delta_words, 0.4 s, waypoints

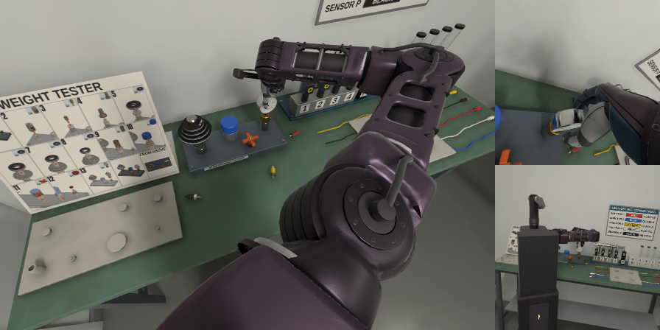R 61 415 521, 0 100 0, 22 0 98, 47, tips 13 10 104, 21 69 105, 5 69 105, -8 34 53, -18 33 49. Base. Head -50 56. Camera 568, 0 83 55, 100 0 0

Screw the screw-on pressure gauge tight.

R up 21 away 1 close 1t499500500i500500500m500499500r500500501l501500501 B500500500
